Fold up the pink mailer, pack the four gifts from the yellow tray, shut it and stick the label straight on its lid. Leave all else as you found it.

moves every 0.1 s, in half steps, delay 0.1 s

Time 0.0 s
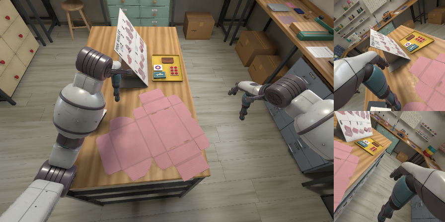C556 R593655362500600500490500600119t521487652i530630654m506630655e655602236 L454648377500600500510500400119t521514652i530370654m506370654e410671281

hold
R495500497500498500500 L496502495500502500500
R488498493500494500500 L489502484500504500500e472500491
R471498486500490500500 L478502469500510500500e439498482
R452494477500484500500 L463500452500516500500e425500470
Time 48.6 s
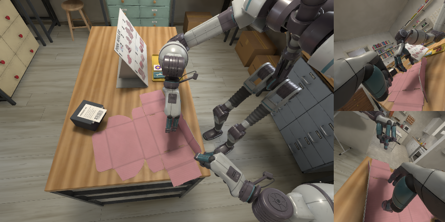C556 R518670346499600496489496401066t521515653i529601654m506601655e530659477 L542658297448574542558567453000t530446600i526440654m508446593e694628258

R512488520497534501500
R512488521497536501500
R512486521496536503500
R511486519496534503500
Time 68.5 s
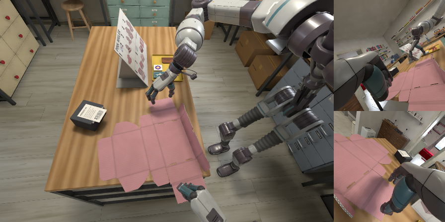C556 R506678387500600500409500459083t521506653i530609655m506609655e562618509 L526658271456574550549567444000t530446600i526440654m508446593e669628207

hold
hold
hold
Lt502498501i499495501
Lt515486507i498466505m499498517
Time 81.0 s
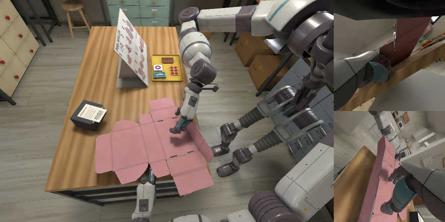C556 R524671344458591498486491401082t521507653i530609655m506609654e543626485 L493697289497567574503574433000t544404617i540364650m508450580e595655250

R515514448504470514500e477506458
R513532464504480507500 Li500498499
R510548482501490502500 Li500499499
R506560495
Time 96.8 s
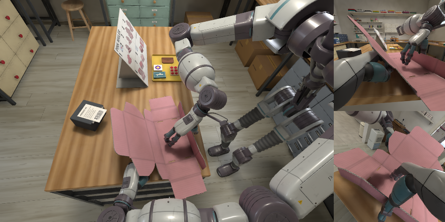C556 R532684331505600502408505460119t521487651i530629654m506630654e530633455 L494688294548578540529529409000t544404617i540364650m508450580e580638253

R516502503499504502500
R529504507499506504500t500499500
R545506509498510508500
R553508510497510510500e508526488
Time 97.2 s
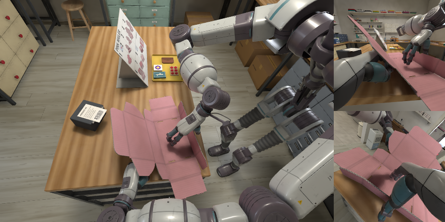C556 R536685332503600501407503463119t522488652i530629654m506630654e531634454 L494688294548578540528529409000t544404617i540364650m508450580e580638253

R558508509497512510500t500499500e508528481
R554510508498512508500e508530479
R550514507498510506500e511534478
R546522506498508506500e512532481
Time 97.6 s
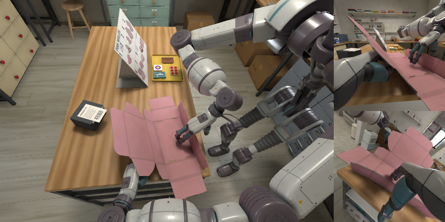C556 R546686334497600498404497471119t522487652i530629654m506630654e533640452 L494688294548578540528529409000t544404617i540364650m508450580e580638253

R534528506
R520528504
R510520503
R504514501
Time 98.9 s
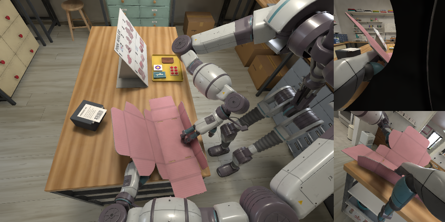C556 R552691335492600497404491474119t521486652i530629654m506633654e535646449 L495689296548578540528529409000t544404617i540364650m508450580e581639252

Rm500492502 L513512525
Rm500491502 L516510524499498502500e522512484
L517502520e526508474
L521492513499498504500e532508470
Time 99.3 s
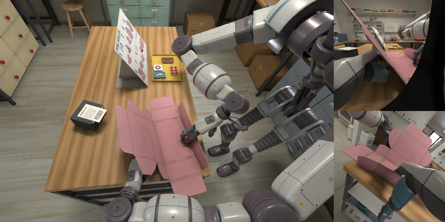C556 R552691335492600497404491474119t521486652i530629654m506632654e535646449 L497692301548578540529529409000t544404617i540364650m508450580e584642251

Rm500491502 L527488508499496504500e537510467
L529484509501496504500e541508466
Rm501490502 L531486509501496504500
L531490509501498504500
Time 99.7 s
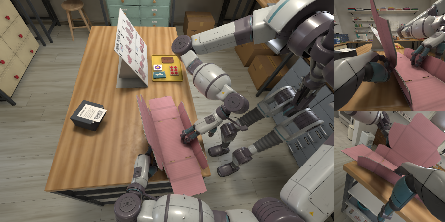C556 R552691335492600497404491474119t521486652i530629654m505632654e535646449 L502690303545580540530528409000t544404617i539364650m508450580e591644244

L531494509501498504500i502499500
L531498509501498504500
L531500509499498504500
Rm500491502 L531506509498498506500i503500500
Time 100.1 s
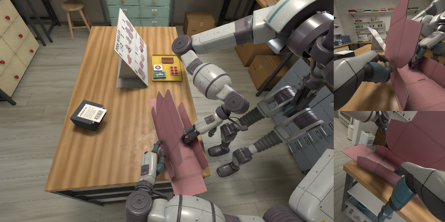C556 R552691335492600497404491474119t522486652i530629654m506631654e535646449 L508688305541582540531529410000t544404617i539364650m508450580e599646239

L531508509
L531514507501500504500
Rm500492502 L525512507
L518510503499500502500
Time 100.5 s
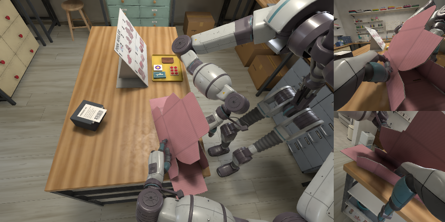C556 R552691335491600497404491474119t522486652i530629654m506629654e535646449 L514690307538583540532529410000t544404617i539363650m508450580e606648235

Rm500493502 Li503501500
hold
L501504502
Rm500494502 Li502503501
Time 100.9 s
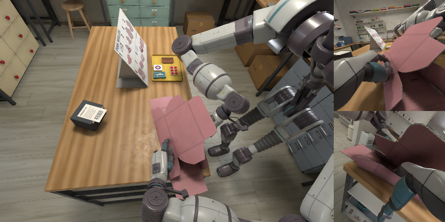C556 R552691335491600497404491474119t522486652i530629654m506629655e535646449 L516690307537583541533529410000t544404617i540362649m508450580e608648234

hold
Li502504501
hold
Rm500495502 Li502504501
hold
Li502504502
L502504499
Rm500496501 L506506500i502505502
L510510503
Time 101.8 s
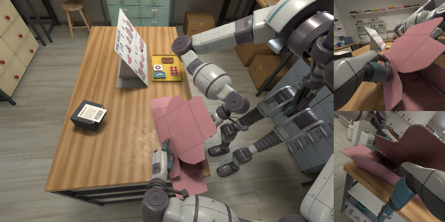C556 R552691335491600497404491474119t522486652i530629654m506629655e535646449 L516690307537583541533529410000t544404617i540363649m508450580e609649234

L513512506
Rm500497501 L515514506i502506502
L517516505
L515518505e504500495
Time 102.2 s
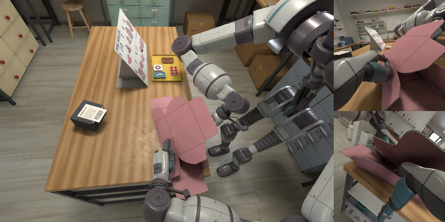C556 R552691335491600497404491474119t522486652i530629654m506628655e535646449 L518691308537583542534530411000t544404617i540363649m508450580e610649233

Rm501499501 L513520504e501498496
L511520503i503508503
Rm501500501
Li504510504
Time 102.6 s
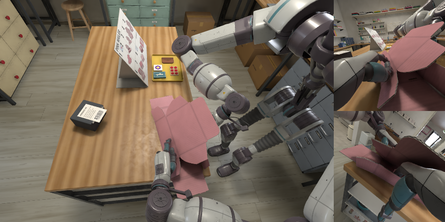C556 R553691335491600497404491474119t522486652i530629654m506628655e535646449 L519692308536582544535531412000t544404617i539360648m508450580e612650232

Rm500501501 Li504511504
Li504512504
Rm500502501 Li504513504
Li504514505
hold
Rm500503501 Li504514505
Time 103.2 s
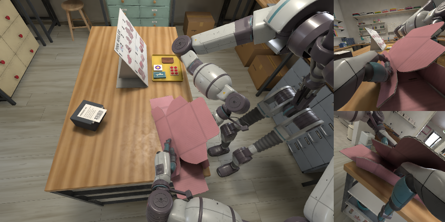C556 R553691335491600497404491474119t522486652i530629654m506628655e535646448 L519692308536582544536532412000t544404617i540361648m508450580e612650232

L507514504i503515505
L505510504
Rm501503500 L500506500i503515505
Rm501504500 L491498495i503515504
L480490490494510498500
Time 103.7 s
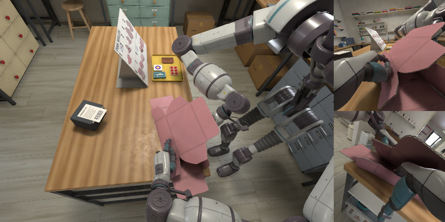C556 R553691335491600497404491474119t522486652i530629654m506629655e535646448 L518691308536582544535531412000t544404617i541363650m508450580e611650233

L469486486497510497500
L458488485499510496500i500509502
L452492488500508494500i501504501
Rm500504501 L450500487500506494500
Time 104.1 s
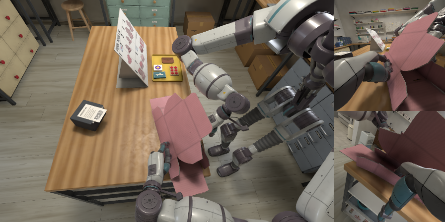C556 R553691335492600498404491474119t522486652i530629654m506630654e535646449 L512688305540581542532530410000t544404617i543376653m508450580e604648236

L451510483500506494500i500500501
Rm500504500 L457520477500506494500i499499500e445482536
L469522470500504494500i497491498
L482522463498498493500i497489497
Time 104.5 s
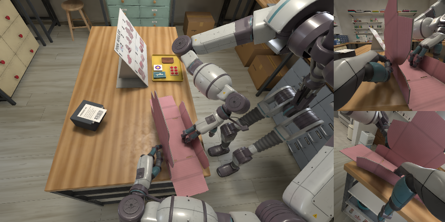C556 R553691335492600498404491474119t522486652i530629654m506631654e535646448 L503690301546579541530530409000t544404617i543376653m508450580e593645243

L498518458495492494500i498491497
L508512452493486496500
Rm499502501 L515508450493484496500i500498499
Rm499501501 L517508451495484496500
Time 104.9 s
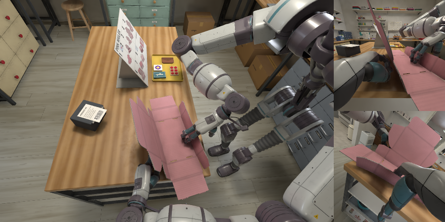C556 R553691335492600497404491474119t522486652i530629654m506632654e535646449 L503693293546579541536526411000t544404617i540365650m508450580e592644243

L516510453496486499500
L514510452498488499500e534494469
Rm500500501 L512508452499492502500
L513508450501494502500
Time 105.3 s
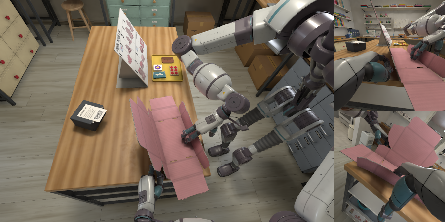C556 R553691335492600497404491474119t522486652i530629654m505632654e535646449 L507694284543579544545523414000t544404617i541364650m508450580e600644236

L514510452501494502500
L516508453499494502500
L513506456499494502500
Rm500499501 L510504461
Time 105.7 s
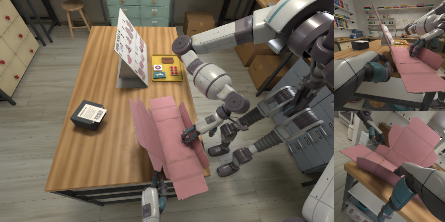C556 R553691335492600497404491474119t522486652i530629654m506631654e535646449 L510695274540580545548524416000t544404617i541364650m508450580e606643232

L506506473499498502500
L504504487
L502504494500500500500
L501502498
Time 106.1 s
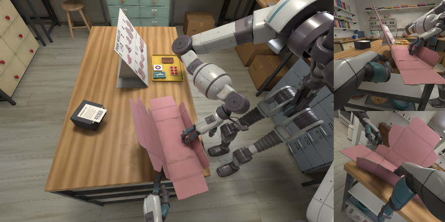C556 R553691335492600497404491474119t522486652i530629654m506631654e535646449 L511696269538580546549525416000t544404617i541364650m508450580e608643230

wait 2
Rm500498501
Rm500498500
L498502499
L496502499
hold
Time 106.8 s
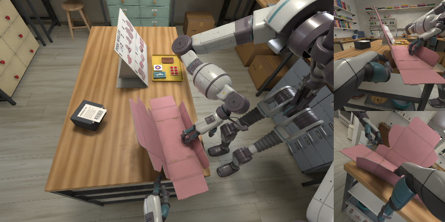C556 R553691335492600497404491474119t522486652i530629654m506631654e535646449 L511696269538580546549525416000t544404617i541364650m508450580e609643230

hold
Rm500497502
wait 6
Rm501497502 L504502501499498502500
L510500501499498504500
L522496502498498506500e537496475
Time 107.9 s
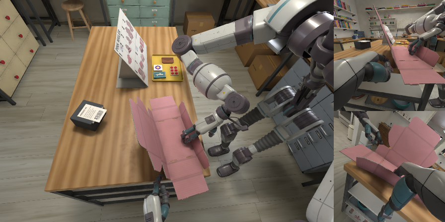C556 R553691335492600497404491474119t522486652i530629654m506631654e535646449 L511696269538580546549525416000t544404617i541364650m508450580e609643230

L532492505497498510500
L539490508494496513500
Rm500497501 L543488509492496514500
L543482511489496516500
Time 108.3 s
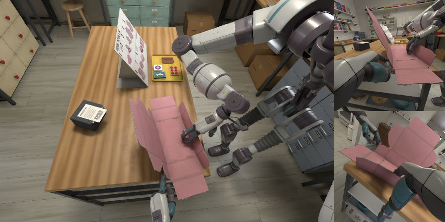C556 R553691335492600497404491474119t522486652i530629654m506631655e535646449 L517695270532584544549525417000t544404617i540364650m508450580e619643224

L540482514489496517500
L537482522488494519500
L536484527486494519500
L530484534486492519500e557476471
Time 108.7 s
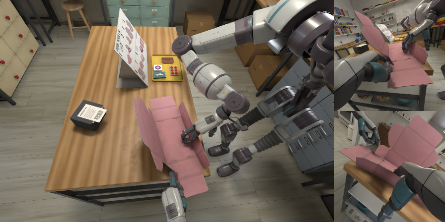C556 R552691335492600497404491474119t522486652i530629654m506630654e535646449 L525692273520591537549524416000t544404617i540364649m508450580e633640217

L521482535489490517500
Rm500496501 L515484540489488517500
L512484543489486516500
L507486546489484516500
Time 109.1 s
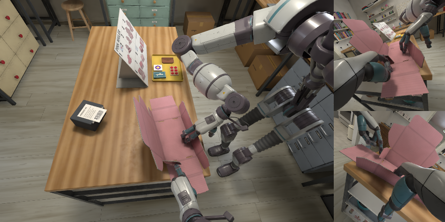C556 R553691335492600497404491474119t522486652i530629654m506631654e535646449 L529688280506596529552521417000t544404617i540365650m508450580e643636212

L501490544489482516500
L496494543490482514500
L488496540490482514500
Rm500496502 L480502540492480514500i501498499
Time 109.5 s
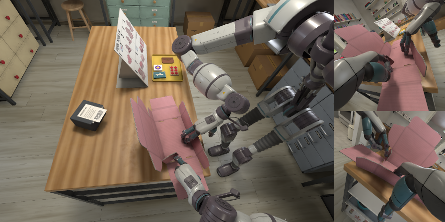C556 R553691335492600497404491474119t522486652i530629654m506631654e535646449 L529686288494598520560520422000t544404617i540365650m508450580e648633210

L475508541492480514500
L475510534492482514500
L476510526492484512500
L481512515495486509500i499498500e496514507
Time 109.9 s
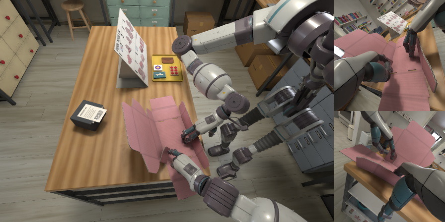C556 R553691335492600497404491474119t522486652i530629654m506631655e535646449 L525687296483598513568521429000t544404617i541364649m508450580e647636211

L486510511498490508500
hold
hold
hold
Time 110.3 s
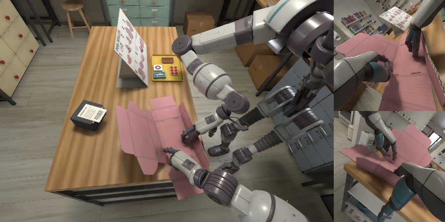C556 R553691335492600497404491474119t522486652i530629654m506631655e535646449 L522688298477597509571523434000t544404617i540362649m508450580e646638212

hold
Li500501500
hold
Li499500500
Li499500500
Rm500495501 Li499501500
L504500495500502500500
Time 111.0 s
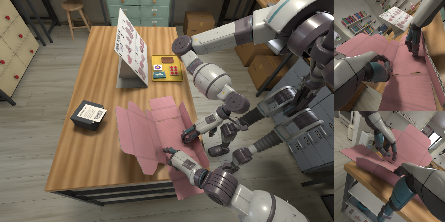C556 R553691335492600497404491474119t522486652i530629654m506631655e535646449 L522688298477597509571523434000t544404617i540363649m508450580e646638212

L511498491501506498500i500501500
L525494478501510498500
Rm500496501 L534490469502514499500
L540490451502516501500
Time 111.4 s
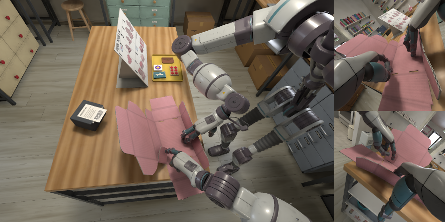C556 R552691335492600497404491474119t522486652i530629654m506630654e535646449 L524688296478597510569523431000t544404617i540364649m508450580e648636211

L536494442502516501500
L532500434502514501500
L532506436501510502500
L538510442499506502500
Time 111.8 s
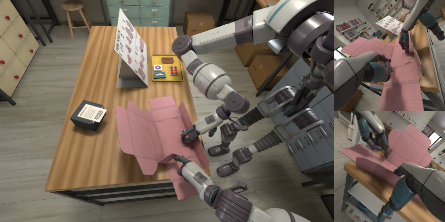C556 R552691335492600497404491474119t522486652i530629654m506631654e535646449 L532686286478597513561524425000t544404617i540364649m508450580e657628206

L546510451497506503500
Rm500496502 L555510462497506503500
L562510468498504506500
L564510473498504506500
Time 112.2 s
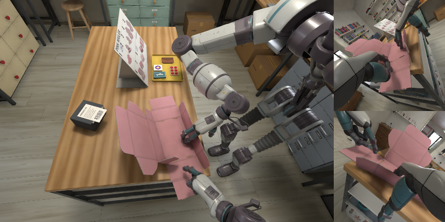C556 R552691335492600497404491474119t522486652i530629654m506630654e535646449 L541688276476596513557525422000t544404617i540364649m508450580e668621204

L565508478498504506500
L565510486498504506500
L566508497498504506500
L567510505496502505500
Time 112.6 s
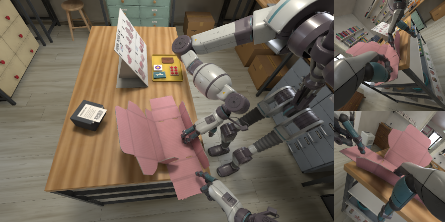C556 R552691335492600497404491474119t522486652i530629654m506630654e535646449 L554689271471595512554527420000t544404617i540364649m508450580e680610202

L567508514496502505500
L559510526498504506500
L545508538498504506500
L517508547499504504500
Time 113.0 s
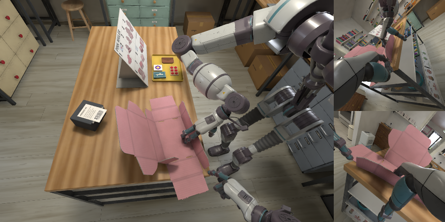C556 R553691335492600497404491474119t522486652i530629654m506631654e535646449 L567691274467594511551527418000t544404617i540364649m508450580e688600202

L493504550
L482502540
Rm501495502 L486502527
L492500512
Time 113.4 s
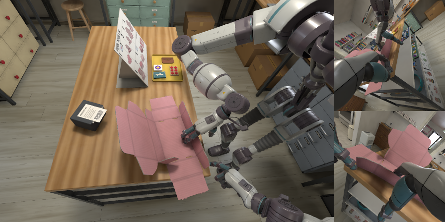C556 R552691335492600497404491474119t522486652i530629654m506630654e535646449 L568692283466593511549527417000t544404617i540364649m508450580e687604202

Rm500495501
L498500499
hold
hold
hold
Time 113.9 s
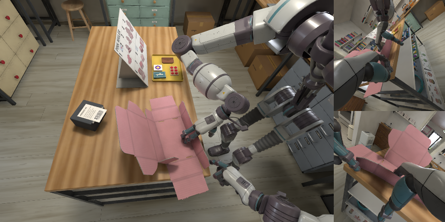C556 R552691335492600497404491474119t522486652i530629654m506630654e535646449 L567692285466593511549528417000t544404617i540364649m508450580e686605202

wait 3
L494502500e494498498
L487504500
L478502498501500498500
L471502491501502496500
L460494486500506494500
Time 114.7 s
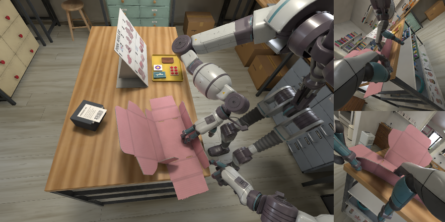C556 R552691335492600497404491474119t522486652i530629654m506630654e535646449 L566692285466594511549527417000t544404617i540364649m508450580e684607202

Rm500495502 L458494485501510490500
L455492489501510490500
L454496493501508490500
L452498500501508490500
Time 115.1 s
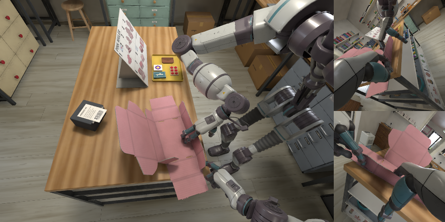C556 R552691335492600497404491474119t522486652i530629654m506630654e535646449 L558691282472595513546525415000t544404617i540364649m508450580e678613203

L450500506502510488500
L451500510502512488500
L456500514502512488500i499499500
L459500517501512490500
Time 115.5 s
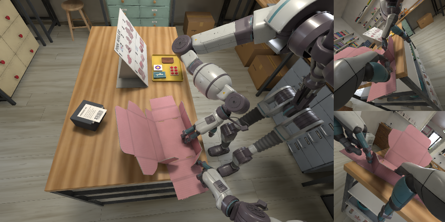C556 R553691335491600497404491474119t522486652i530629654m506631655e535646449 L549690283480597516541523412000t544404617i541365650m508450580e668623205

L460500521501514490500i499498500
L463502526501514490500
L467502532502516488500e432528517
L475502536502516488500i500498499
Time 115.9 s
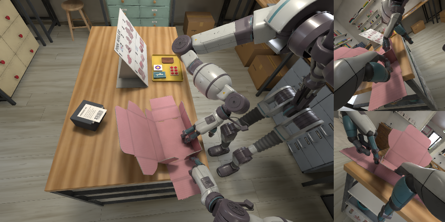C556 R553691335491600497404491474119t522486652i530629654m506631655e535646449 L542690287489598519533522408000t544404617i540364650m508450580e655631208

L478502537502516488500
L485506537503516489500
Rm501495501 L491506537503516489500
L496506528502512492500
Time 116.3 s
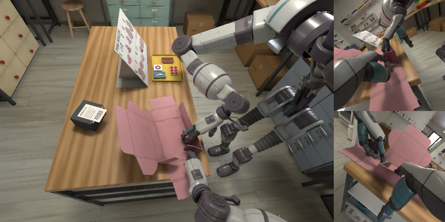C556 R552691335491600497404491474119t522486652i530629654m506630655e535646449 L538691295499598522524521405000t544404617i540364650m508450580e643636212

L498504520502508494500
L500502508i501500500
hold
Rm500495502
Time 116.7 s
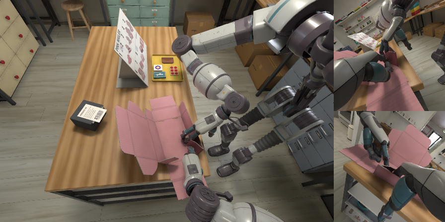C556 R552691335492600497404491474119t522486652i530629654m506630654e535646449 L538691299505597523519522404000t544404617i540363649m508450580e638639215

hold
hold
hold
Li501501500
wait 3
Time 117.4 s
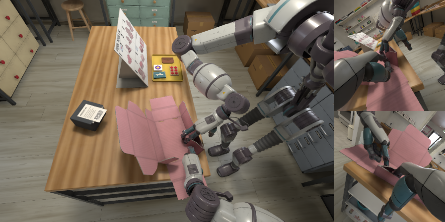C556 R552691335491600497404491474119t522486652i530629654m506630655e535646449 L538691299504597523519522404000t544404617i541364650m508450580e638639215

hold
hold
hold
Rm500495501 Li499500500
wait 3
Rm500495502 Li501499500
hold
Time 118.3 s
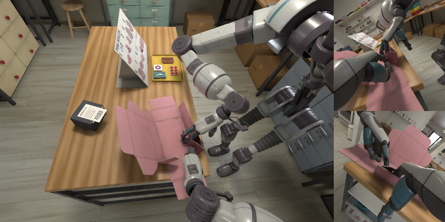C556 R552691335492600497404491474119t522486652i530629654m506630654e535646449 L538691299504597523519522404000t544404617i539364650m508450580e638639214

hold
hold
hold
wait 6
L498502493500498500500
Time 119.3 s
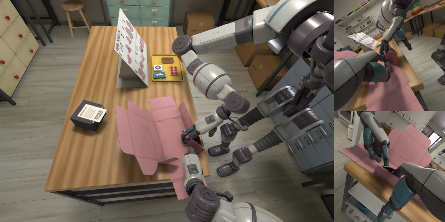C556 R552691335491600497404491474119t522486652i530629654m506630655e535646449 L538691299504597523519522404000t544404617i540364650m508450580e638639214

L496500484499496502500
L495498469499492504500
L496496459498490506500
L504496445498484508500i500500499
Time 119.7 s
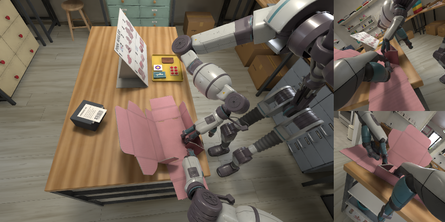C556 R552691335492600497404491474119t522486652i530629654m506630655e535646449 L537691295502597523523522405000t544404617i540363650m508450580e640638214

L511498434498480512500e567464472
L519502429505482512500i500501500
L526508428510484509500i500500501
Rm500495501 L528514433514486508500
